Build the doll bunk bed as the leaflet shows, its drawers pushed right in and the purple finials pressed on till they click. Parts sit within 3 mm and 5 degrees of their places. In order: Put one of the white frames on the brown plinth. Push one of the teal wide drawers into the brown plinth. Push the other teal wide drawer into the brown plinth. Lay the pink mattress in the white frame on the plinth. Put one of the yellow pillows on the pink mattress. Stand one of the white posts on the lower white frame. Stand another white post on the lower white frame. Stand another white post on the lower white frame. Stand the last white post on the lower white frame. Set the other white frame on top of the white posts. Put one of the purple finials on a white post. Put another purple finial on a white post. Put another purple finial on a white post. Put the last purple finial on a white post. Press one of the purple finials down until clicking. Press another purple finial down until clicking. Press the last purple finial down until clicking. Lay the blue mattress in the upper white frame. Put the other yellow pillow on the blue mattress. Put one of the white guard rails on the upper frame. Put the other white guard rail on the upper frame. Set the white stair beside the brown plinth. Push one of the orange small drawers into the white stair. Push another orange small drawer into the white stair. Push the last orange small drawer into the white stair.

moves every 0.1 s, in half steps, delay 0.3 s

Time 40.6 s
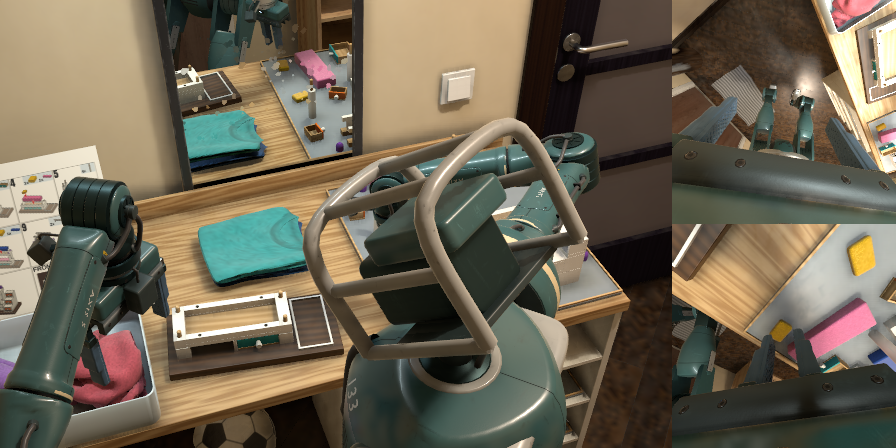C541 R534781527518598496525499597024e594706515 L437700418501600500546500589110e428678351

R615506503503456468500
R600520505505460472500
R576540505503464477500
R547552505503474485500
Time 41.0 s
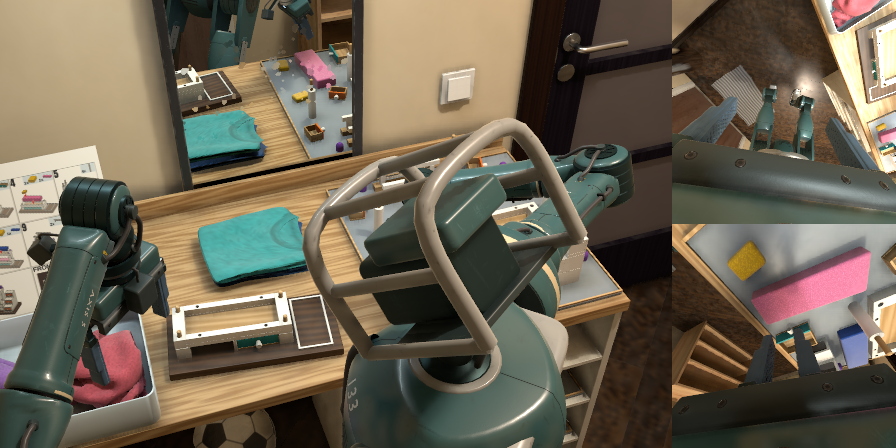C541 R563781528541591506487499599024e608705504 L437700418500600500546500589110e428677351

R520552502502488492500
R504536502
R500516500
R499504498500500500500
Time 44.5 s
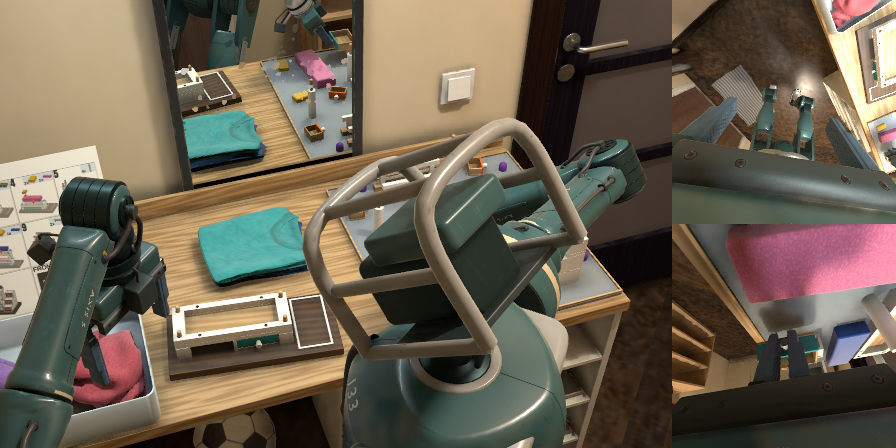C541 R575792530549585517468499595010e607702505 L437700418500600500546500589110e428677351

R443492493500484500500
R419488491499476498500
R404484490500472500500
R396482488500470500500
R396482488500470500500
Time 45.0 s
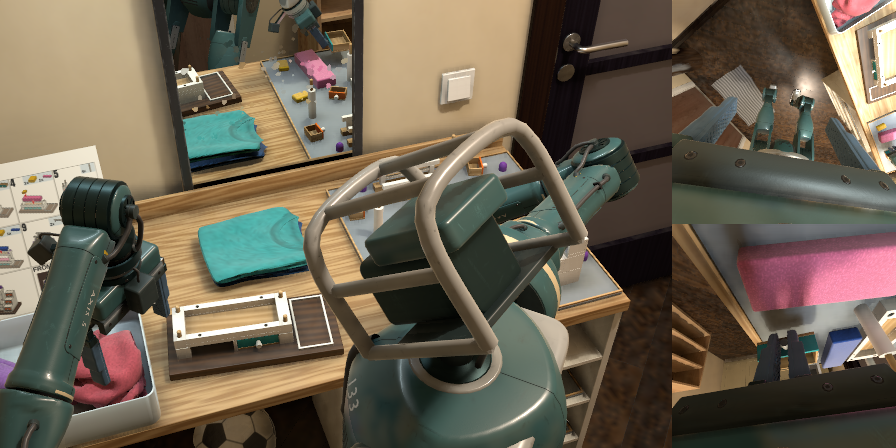C541 R567791529548585521461499592010e601704510 L437700418500600500546500589110e428677351

R395484489500470500500
R395482489500470500500
R394482487500470500500e411506535
R394484484498470501500e407500528
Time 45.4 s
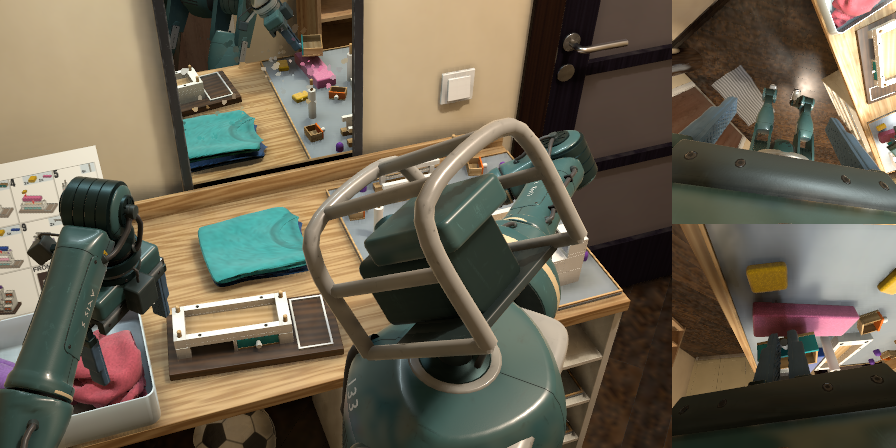C541 R545787527542585531441499581010e585707520 L437700418500600500546500589110e428677351

R394482480499470503500
R396482472500470500500
R400482465500470500500
R401482460500470500500
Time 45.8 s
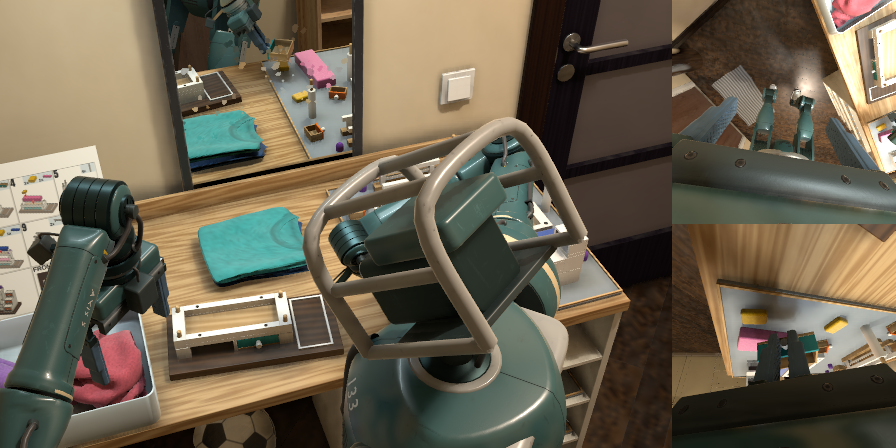C541 R522784524534585540425500566010e566708525 L437700418500600500546500589110e428678351

R405482455498470501500
R405482451499468503500
R408482444501468502500
R410482439500470500500
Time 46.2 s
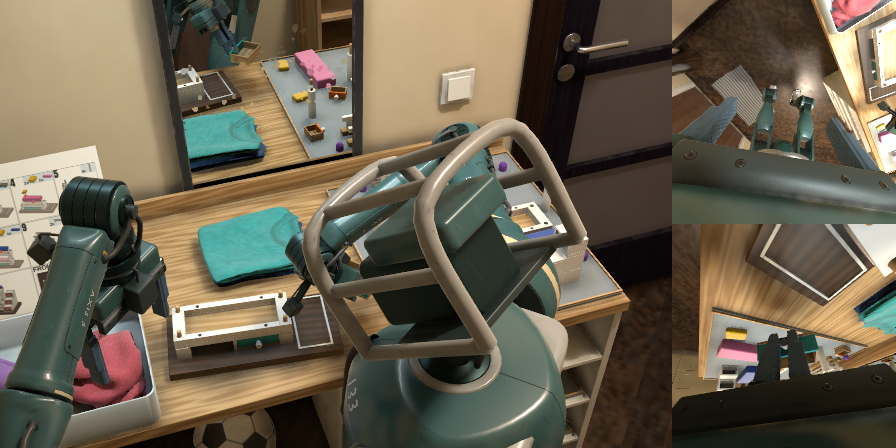C541 R500780516525585546412500547010e545708526 L437700418500600500546500589110e428677351

R414484439500470500500
R414484439498470501500e417492467
R416486438498470501500e418488462
R415488436500470500500
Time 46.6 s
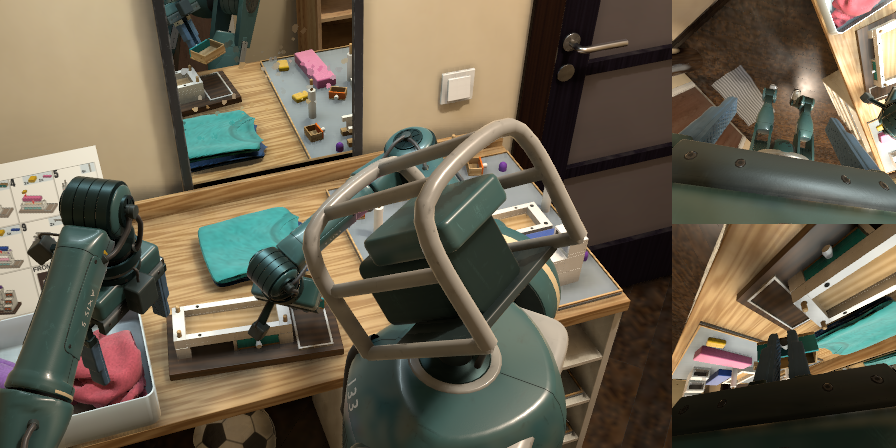C541 R480776504513585550403500526010e526708521 L437700418500600500546500589110e428677351

R419498438500470500500
R422510441498470501500
R433532451498472501500
R446550462499476503500
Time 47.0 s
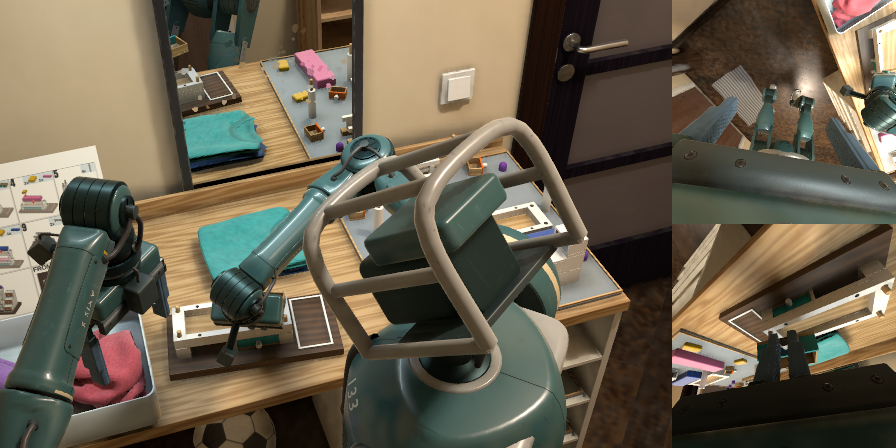C541 R462773490502585552400500504010e509706512 L437700418500600500546500589110e428677351

R466560478501482502500
R482562492500488500500
R493548511
R496530521
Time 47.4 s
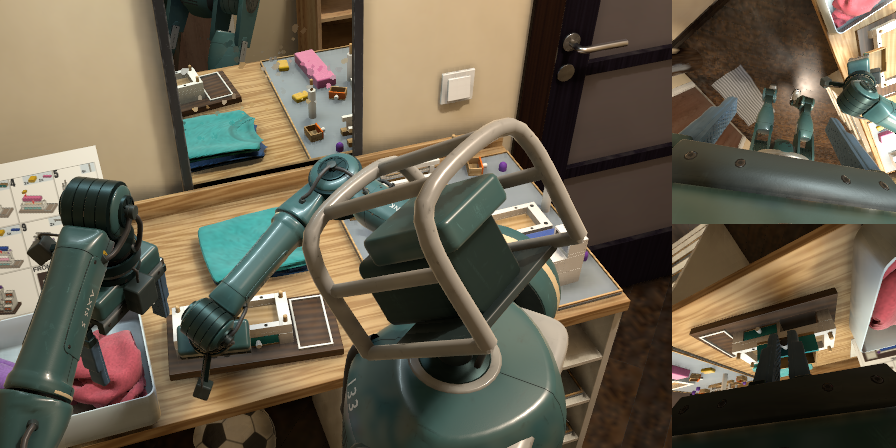C541 R448781481492586551401500485010e500711505 L437700418500600500546500589110e428677351

R498514517
hold
hold
R500500500
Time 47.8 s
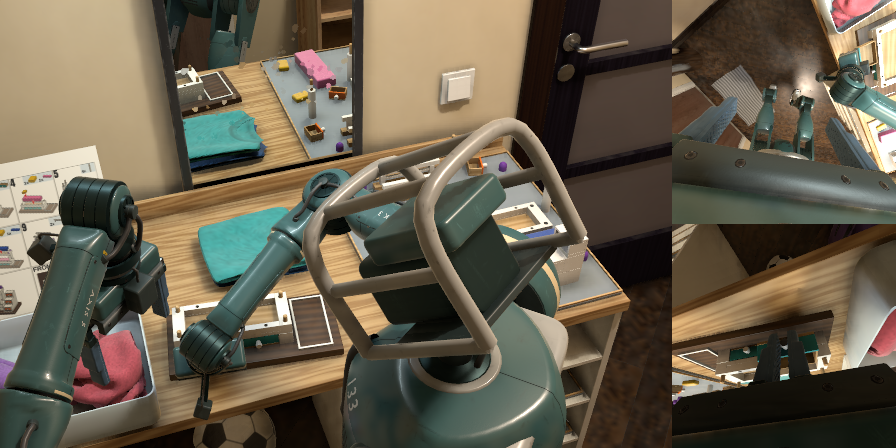C541 R446790483490586550402500481010e500715505 L437700418500600500546500589110e428677351

R500504500
R500524500
R500544500501500502500
R502544503501494502500
R501530506500490500500
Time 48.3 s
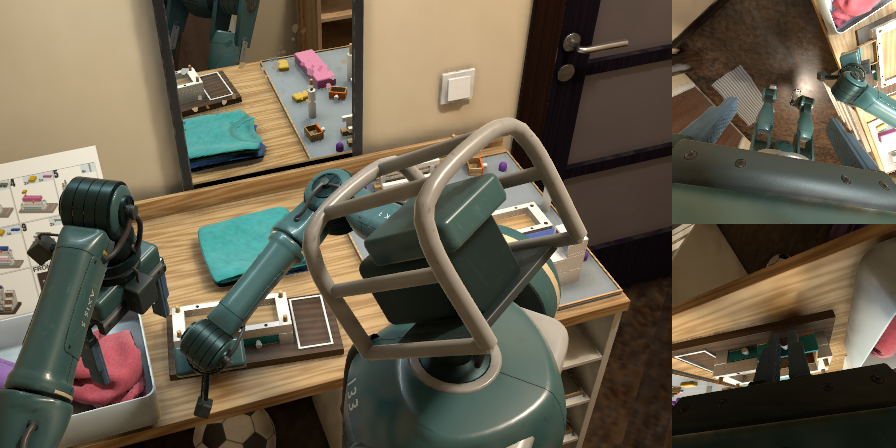C541 R446791483490586550402500482010e500716504 L437700418500600500546500589110e428677351

R501516509500492500500
R499504510
R501500509
R501500506
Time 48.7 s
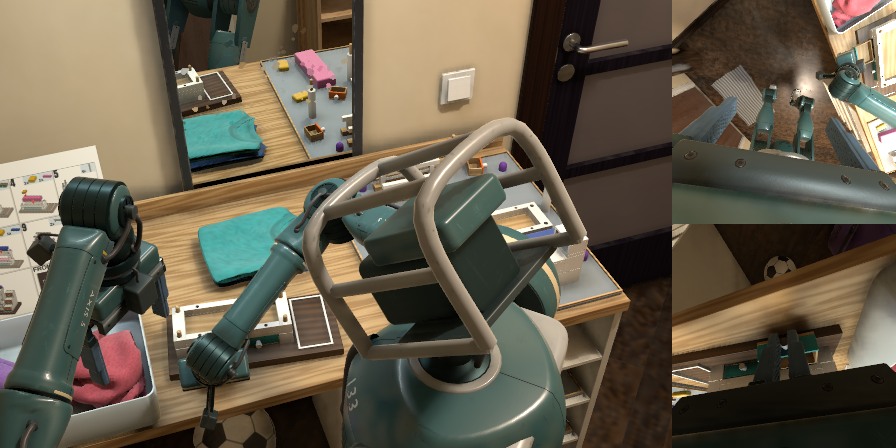C541 R447799484488586550402499478010e501719504 L437700418500600500546500589110e428677351

R499500505500506500500
R493498508500510500500
R493498520500508500500
R495500531
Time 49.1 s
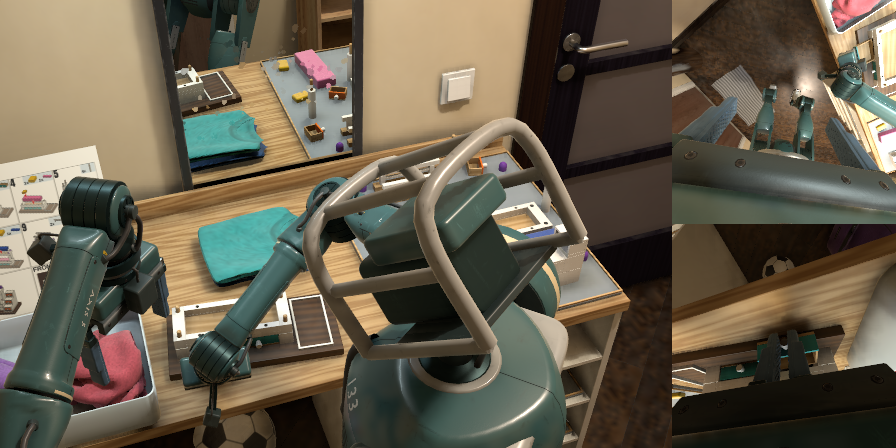C541 R447799486487586550403499477010e501719505 L437700418500600500546500589110e428677351

R493500536
R493500536
R494500533
R495500531
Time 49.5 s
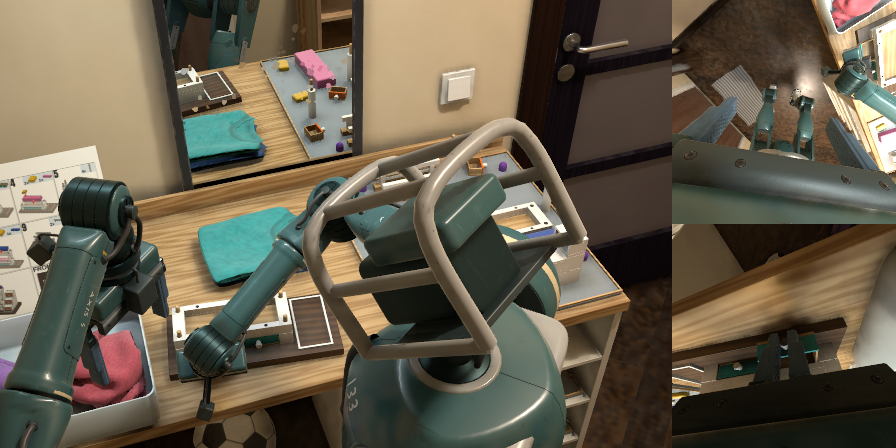C541 R445799490490586551402499481010e502719505 L437700418500600500546500589110e428677351

R494500526
R497500518
R498500508
hold
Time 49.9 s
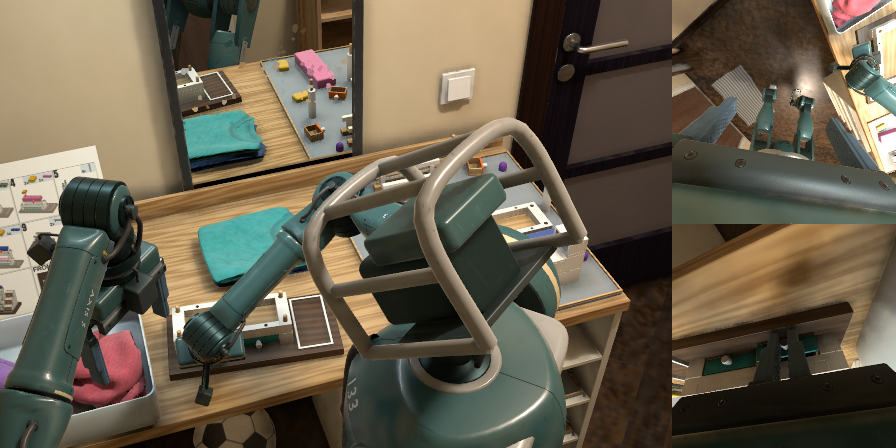C541 R444799498490586551402499482010e504718508 L437700418500600500546500589110e428677351

hold
R500500500500500500515
R500500500500500500514
hold
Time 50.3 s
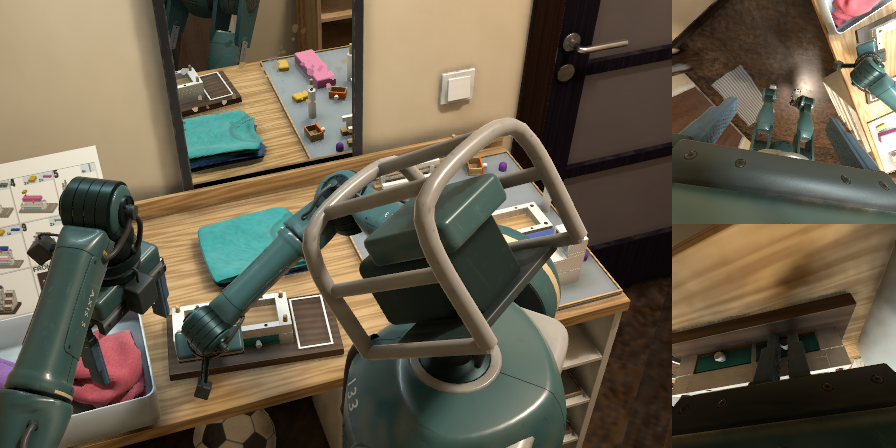C541 R443799499490586551402499482010e505718508 L437700418500600500546500589110e428677351

hold
R502498499
R503486489
R505468481
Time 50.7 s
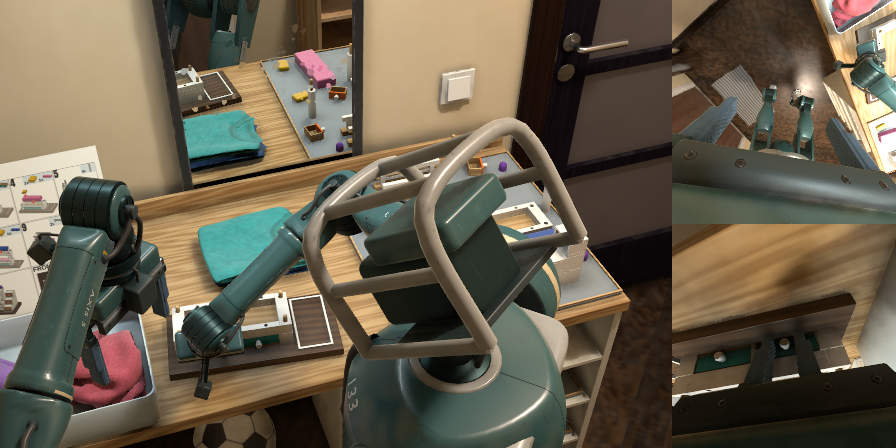C541 R443799499490586551402499481024e505718508 L437700418500600500546500589110e428677351

R513446486497500499500
R526430501495500499500
R550432515490500499500
R572444525487500498500
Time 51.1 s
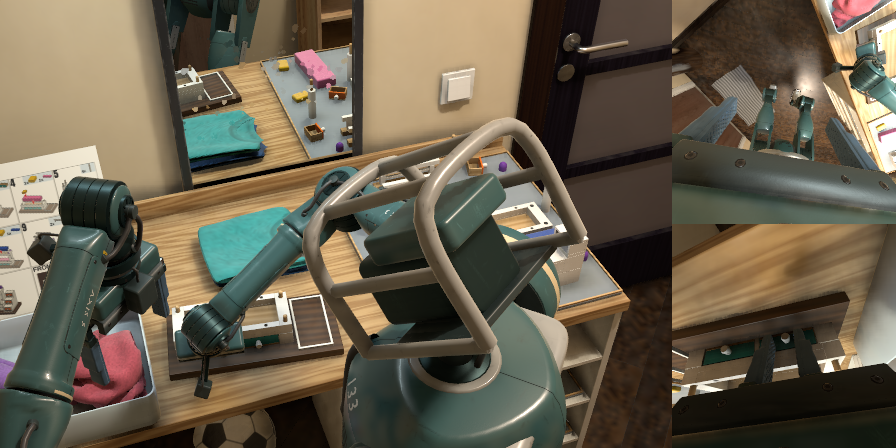C541 R445793497490586550402499482024e505715509 L437700418501600500546500589110e428677351

R589466534486500496500
R600482537486500496500
R604496537486500496500
R604502537486500496500
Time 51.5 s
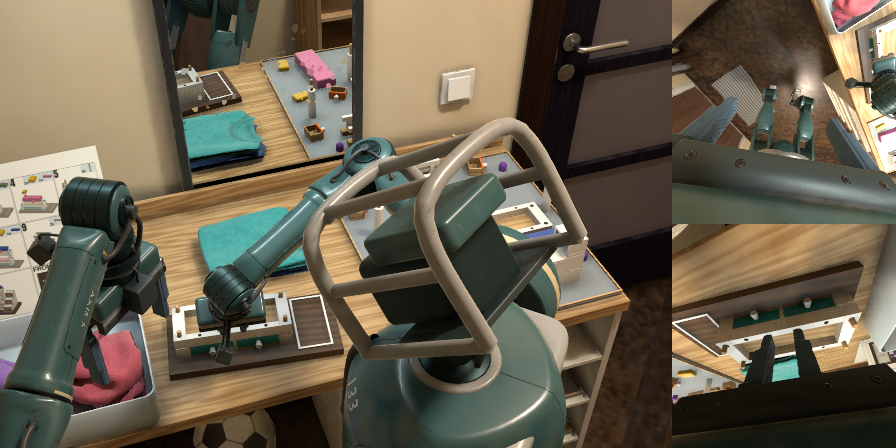C541 R456781500490589544402498481024e516708517 L437700418501600500546500589110e428677351

R606506536486500496500
R604506537486500496500
R604504537486500496500
R606502536486500496500
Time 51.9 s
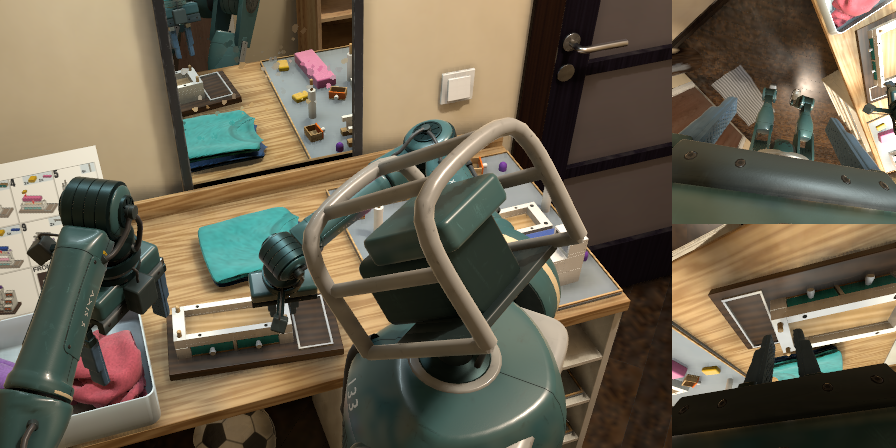C541 R482780509492594533402498481024e548706526 L437700418501600500546500589110e428677351

R607504538486500496500
R604504537486500496500
R604504537486500496500
R605502539486500496500
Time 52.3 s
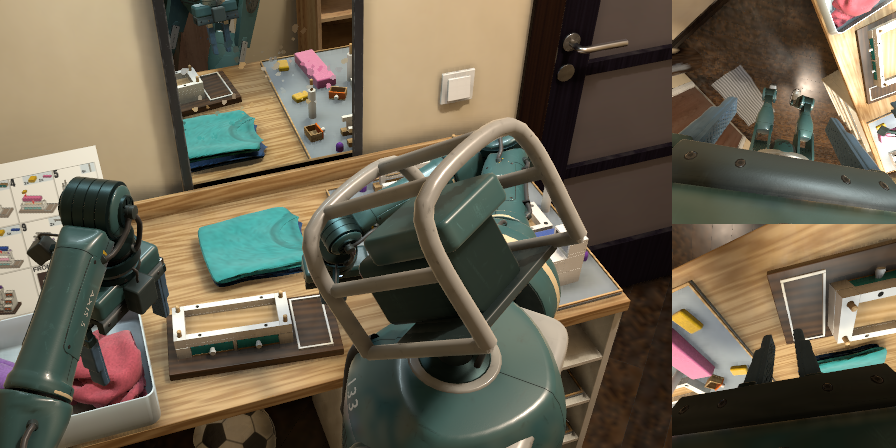C541 R502781516494597525402499481024e569706525 L437700418501600500546500589110e428677351

R605504539487500498500e597508433
R604504537487500498500
R604506537486500496500
R603506535488500495500
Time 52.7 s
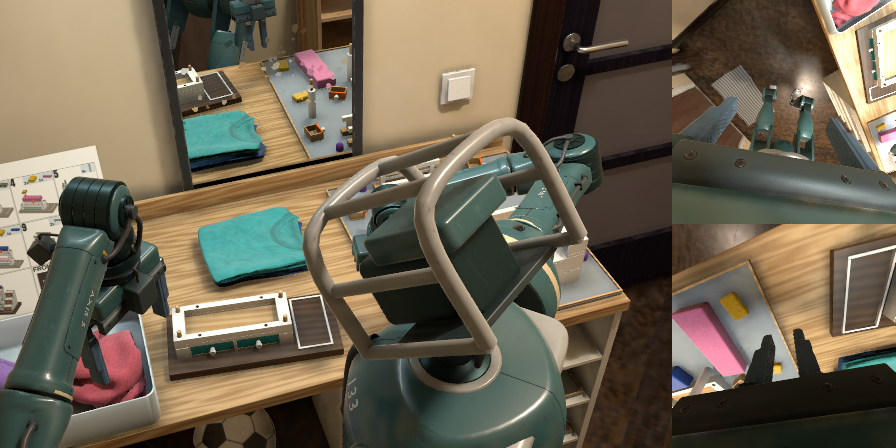C541 R527782526496599513402498481024e600707511 L437700418501600500546500589110e428677351

R598512534488500495500e542498453
R586520529489498497500e527502466
R552532519492498498500e509502488
R520536507e498504501
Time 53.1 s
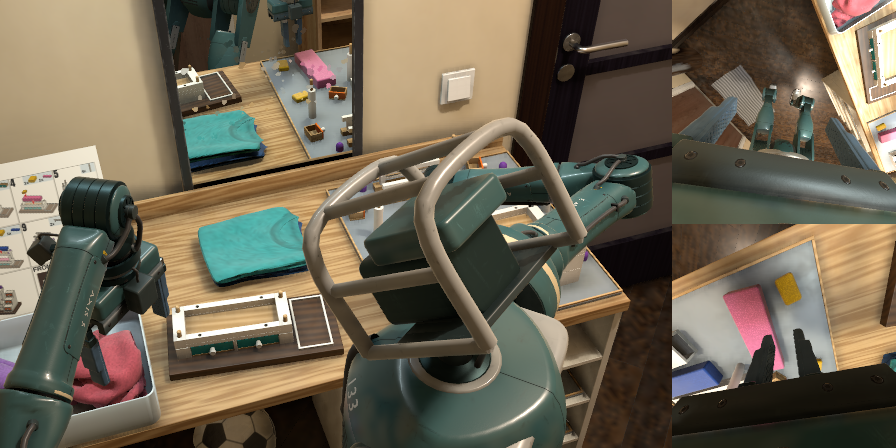C541 R549784533498600504402499481024e613707498 L437700418501600500546500589110e428678351

R503522501e498502504
hold
hold
hold
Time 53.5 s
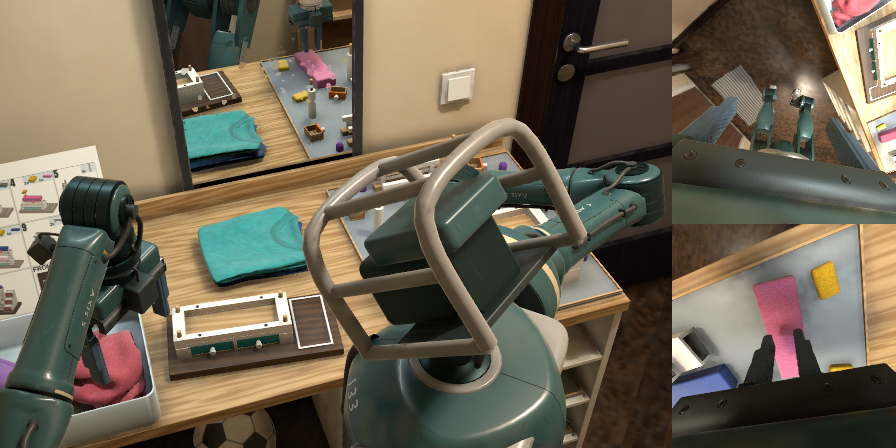C541 R556790535499600500402499480024e615707497 L437700418500600500546500589110e428677351

R500518500500500500540
R500534500500502500540
R500538500500502500540
R498532501500500500538
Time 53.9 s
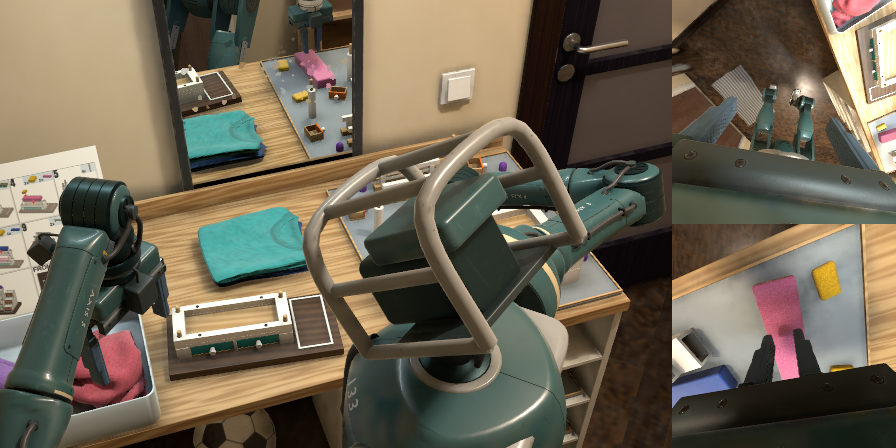C541 R556791535499600500402499480025e614707497 L437700418500600500546500589110e428677351

R500528500
R501522497
R503518498
hold
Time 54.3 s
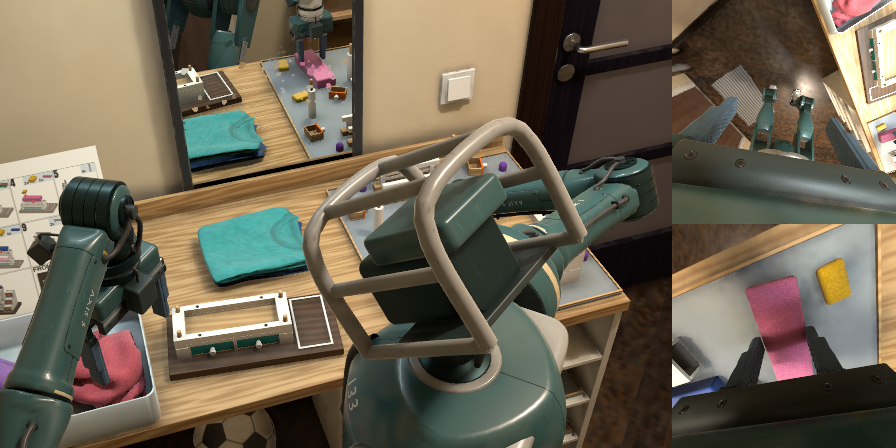C541 R555798535498600500402498481061e612707500 L437700418500600500546500589110e428677351

hold
hold
hold
hold
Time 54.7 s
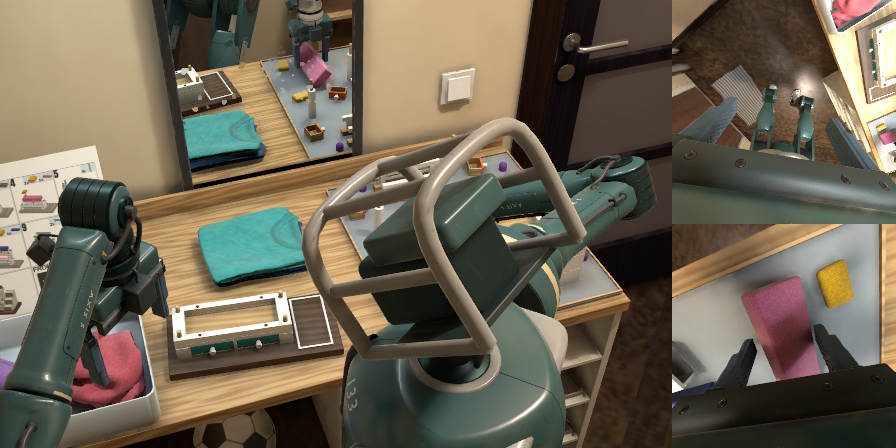C541 R556800535498600500402498481072e611707500 L437700418500600500546500589110e428677351

hold
R500500500500500500472
hold
hold
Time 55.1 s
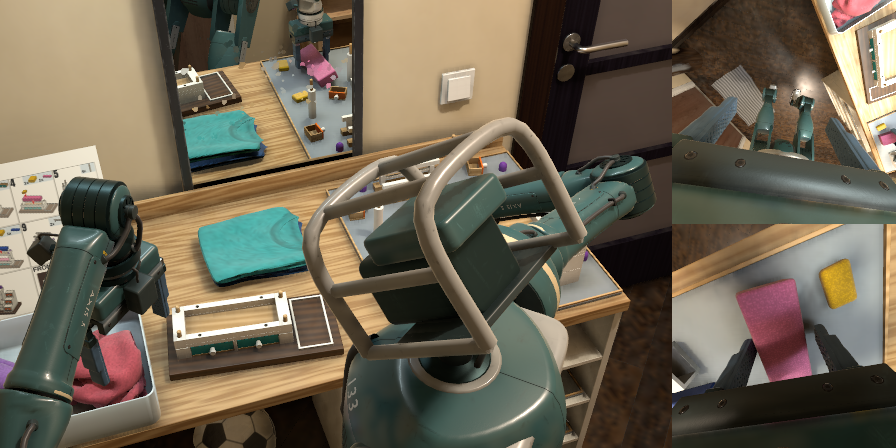C541 R556800535499600500402499481072e611707501 L437700418500600500546500589110e428677351

hold
hold
hold
R500494500
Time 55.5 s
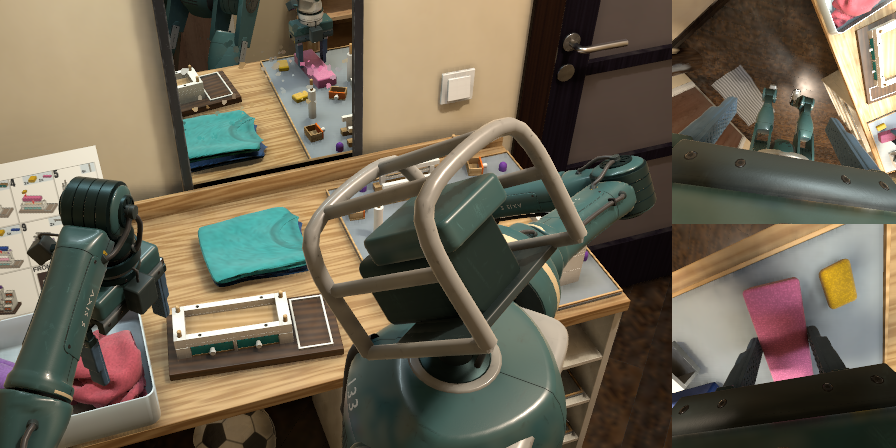C541 R556800535499600500402499481056e611707501 L437700418500600500546500589110e428677351

R498474501e511506487
R498458501
R500454500
R502462499
R500478500
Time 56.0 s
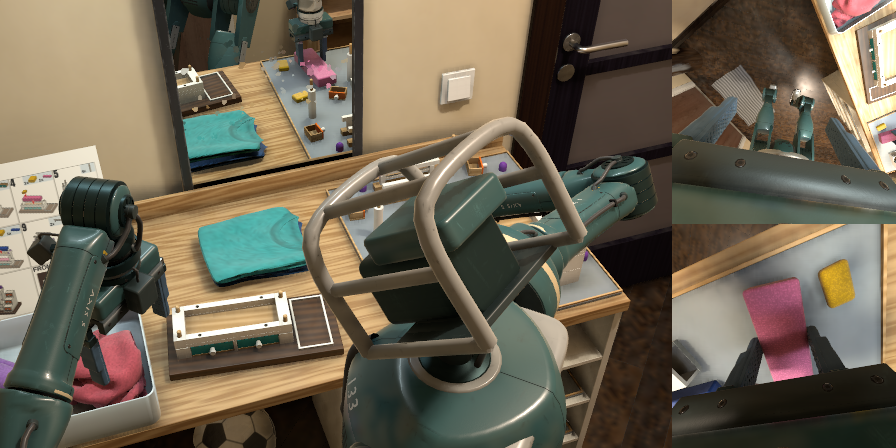C541 R556796535499600500402499481055e613707498 L437700418500600500546500589110e428677351

hold
hold
R476496495500510500500
R451490491500520500500
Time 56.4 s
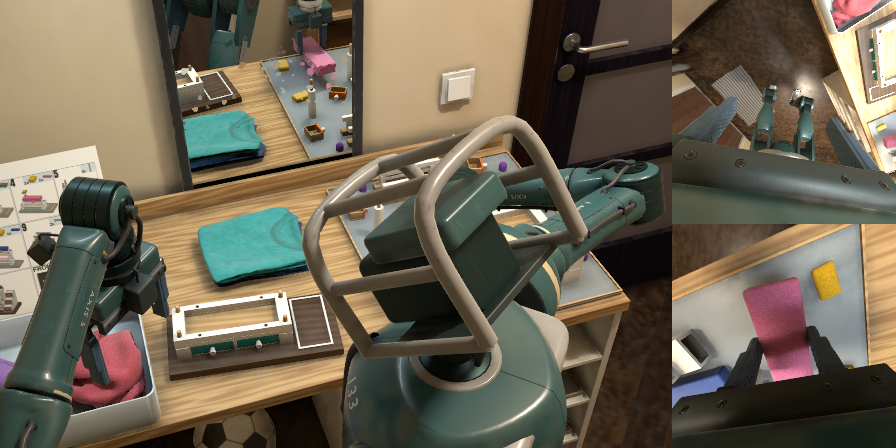C541 R556790535499600500402499481055e614707497 L437700418500600500546500589110e428677351

R428484486500528500500
R416482481500534500500e457508545
R409480478500536500500
R407480479500536500500
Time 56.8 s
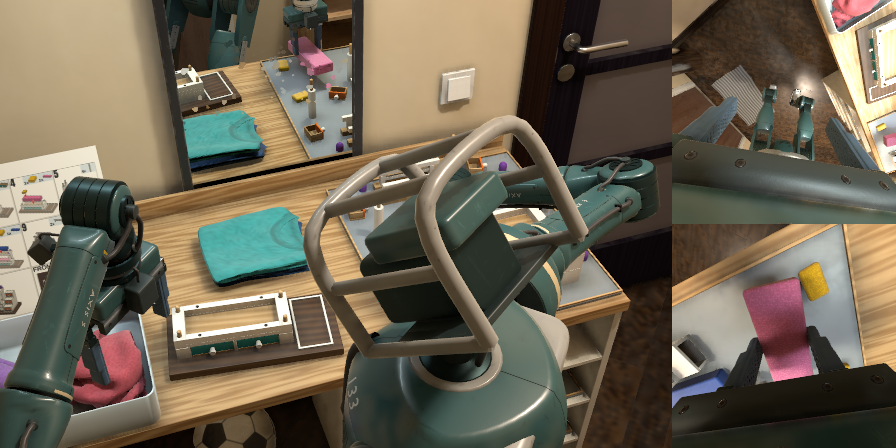C541 R551789534499600500401499488055e612707500 L437700418500600500546500589110e428677351

R407480479500538500500
R408482481500538500500
R408480481499538503500
R407480482501538502500
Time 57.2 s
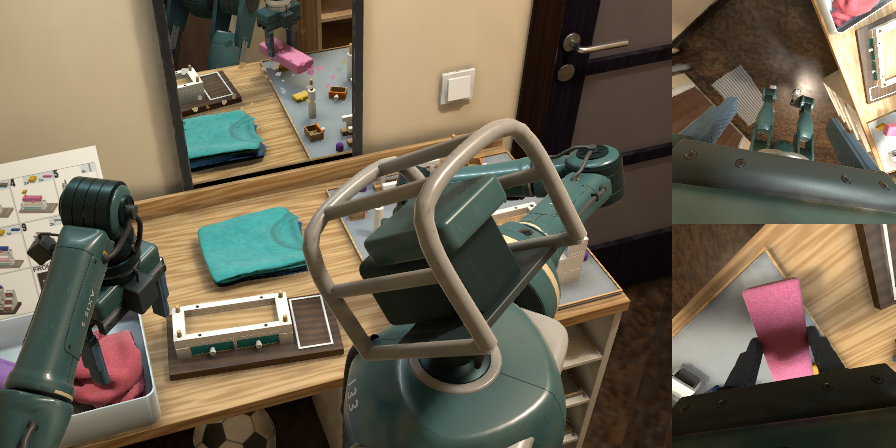C541 R529784529500600501402499517055e597707513 L437700418500600500546500589110e428677351

R406480480500538500500
R406480480500538500500
R407480482500538500500e410486524
R408480481501536502500e410484517
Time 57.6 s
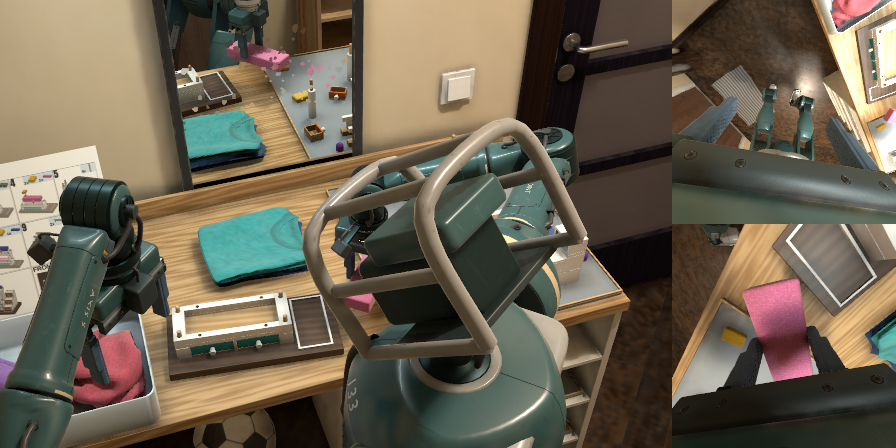C541 R509780525499600501410499544055e579706522 L437700418500600500546500589110e428677351

R407480479501536502500e407484511
R407480479500538500500e412486507
R408480481498538501500e408488500
R408480481499538503500
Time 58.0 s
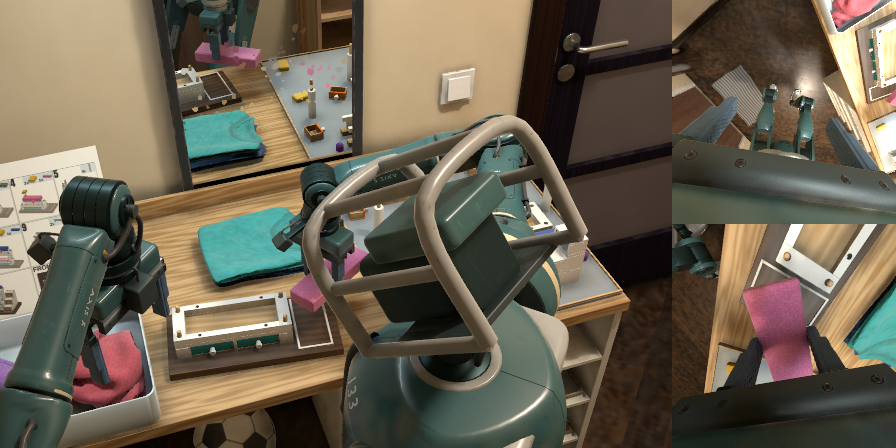C541 R489776520500600501426499567055e559703526 L437700418500600500546500589110e428677351

R408480481501538502500
R408482481500536500500
R409492483500536500500
R415504484501536502500
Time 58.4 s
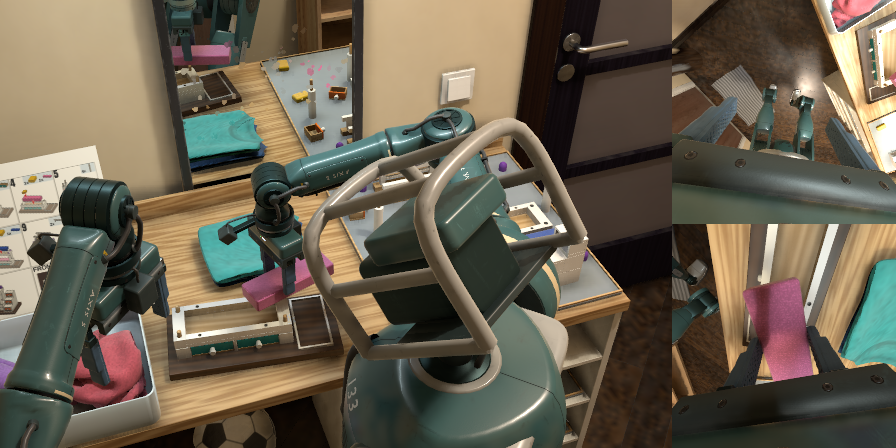C541 R469771516500600501448499585055e540700525 L437700418500600500546500589110e428677351

R435526487501532502500
R458546492501524502500
R480548498501512502500
R495536499500504500500
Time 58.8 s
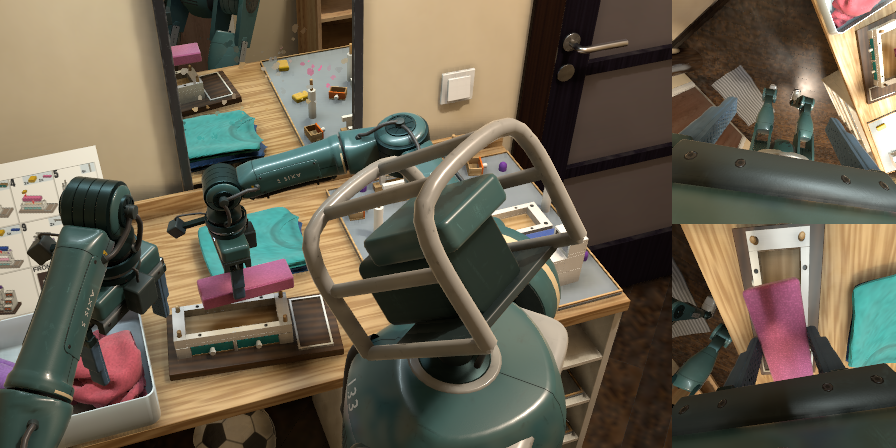C541 R451771512500600501473499596055e523701520 L437700418500600500546500589110e428677351

R500518500
R500506500
hold
hold
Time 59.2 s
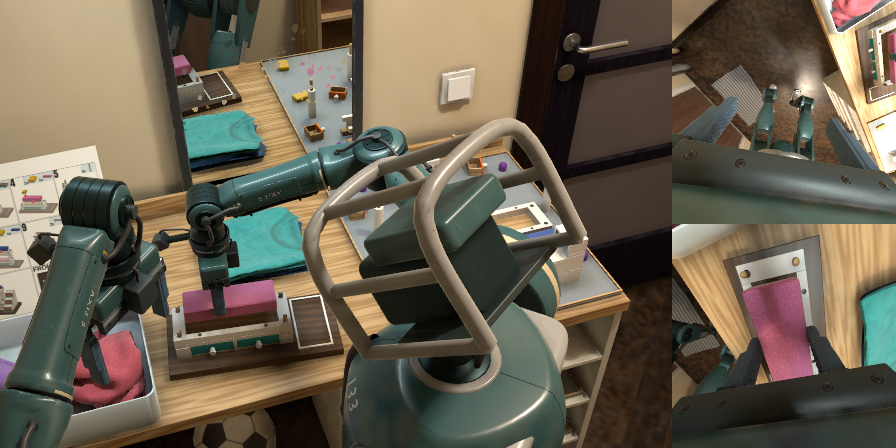C541 R447780511500600501481499598055e519705519 L437700418500600500546500589110e428677351

R501514502
R500528500
R500534500
R500530500
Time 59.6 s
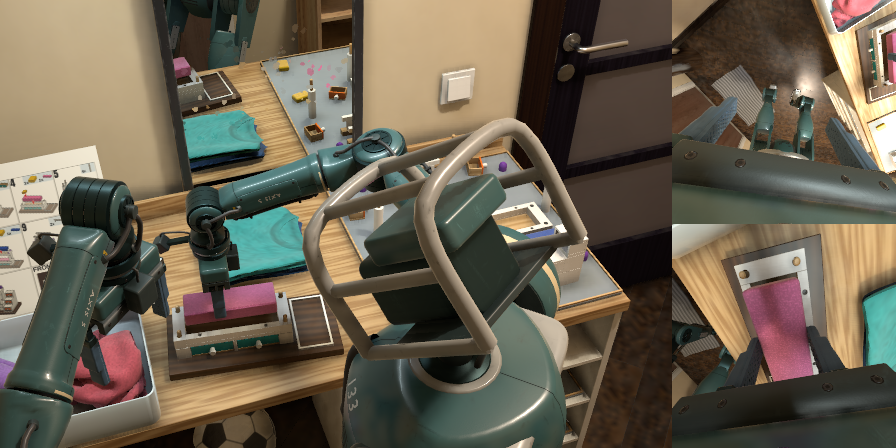C541 R447781512500600501481499598055e519706519 L437700418500600500546500589110e428677351

R500526500
R500522500
R498512501
hold
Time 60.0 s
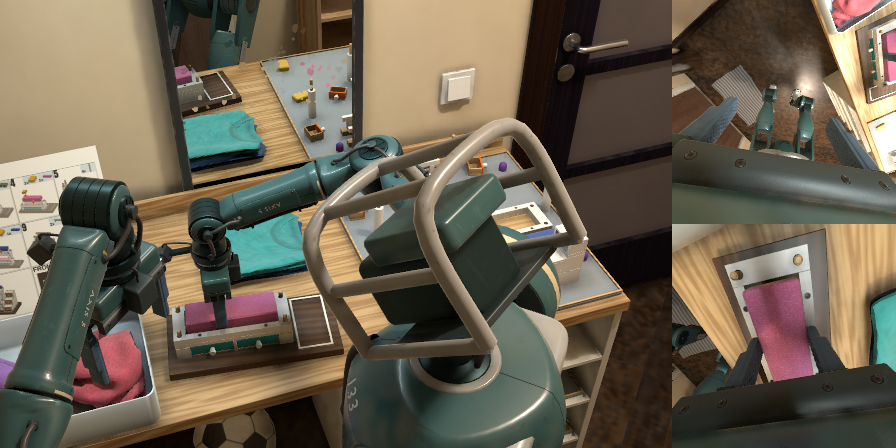C541 R447788511500600501481499598055e518709518 L437700418500600500546500589110e428677351

R500500500
hold
R500500500500500500514
R500500500500500500509
hold
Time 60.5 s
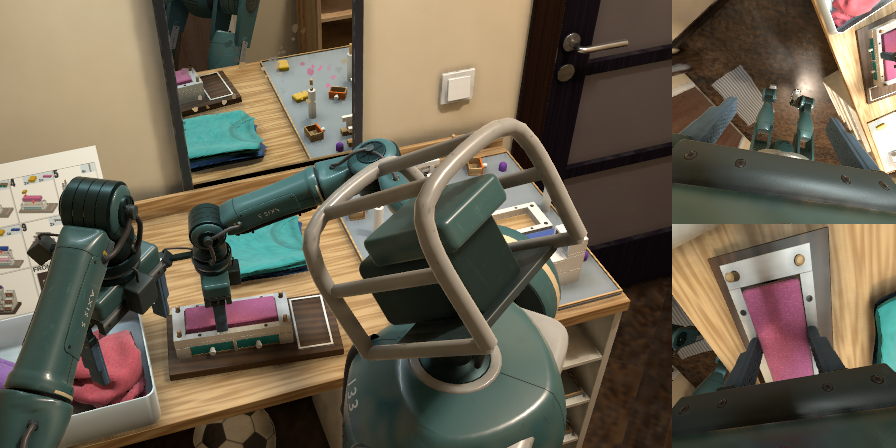C541 R446789512500600501481499598055e518710518 L437700418500600500546500589110e428677351

hold
R500496500
R500478500
R505456501
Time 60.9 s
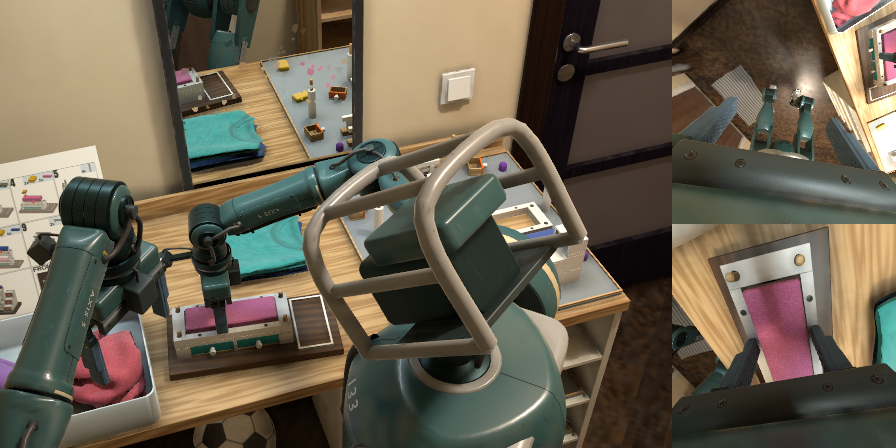C541 R446789512500600501481499598064e518710518 L437700418500600500546500589110e428677351

R529444502500498500500e533466518
R558450504500494500500e558464525
R582472506500494500500
R597496509500494500500
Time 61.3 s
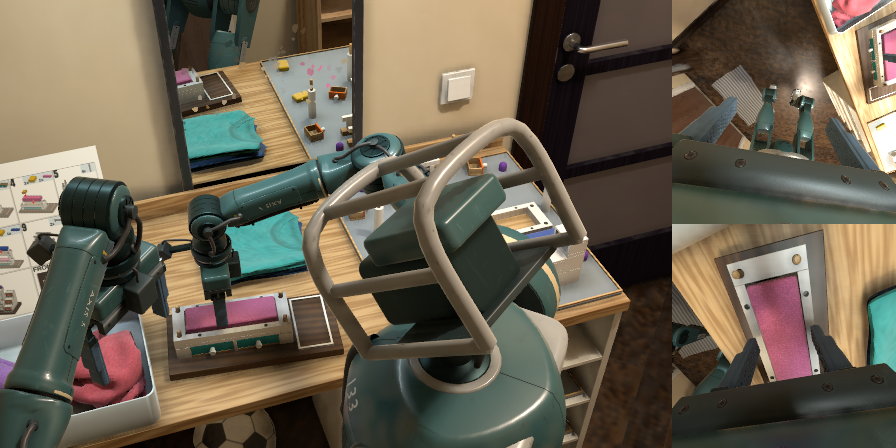C541 R449781512500600501480499598064e521705520 L437700418501600500546500589110e428677351

R603508510499494498500
R604512509499492498500
R602514509499492498500
R603514510500492500500
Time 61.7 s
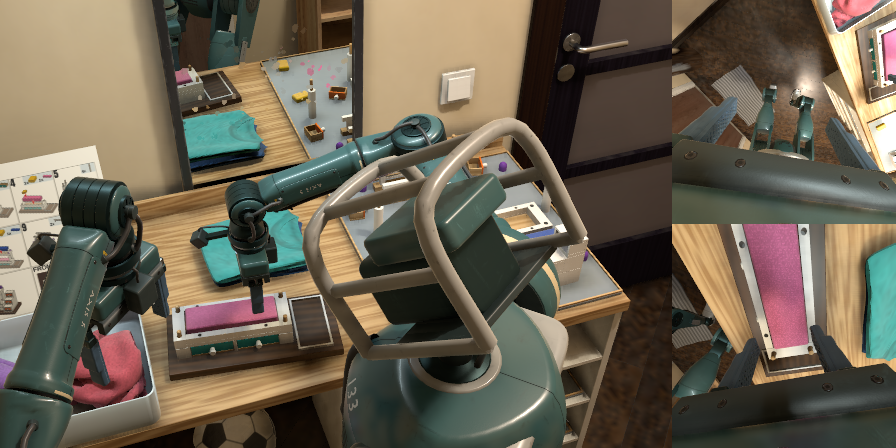C541 R466778513499600501476498597064e535702524 L437700418501600500546500589110e428677351

R604514512500494500500
R605516511499494498500
R604516509499494498500
R604516509499492498500
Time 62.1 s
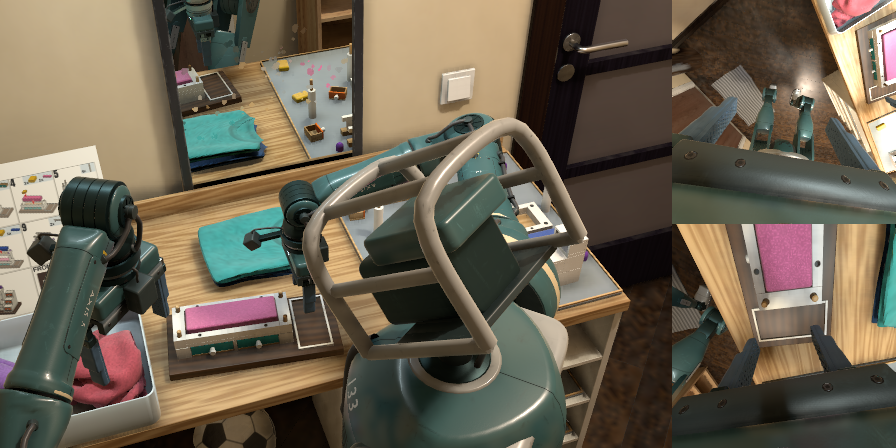C541 R491781516499600502470498595064e563704526 L437700418501600500546500589110e428677351

R604516509499492498500
R605516511500494500500
R605516511500494500500e596506443
R603516510499494498500e591508438
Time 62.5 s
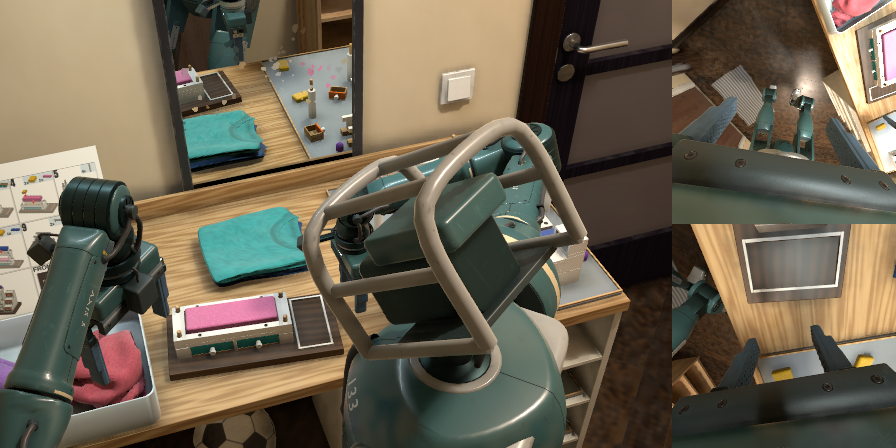C541 R513785518500600501465499594064e585706520 L437700418501600500546500589110e428677351

R592522507501494497500e571508443
R576530505502494499500
R545536502500496500500
R517536502
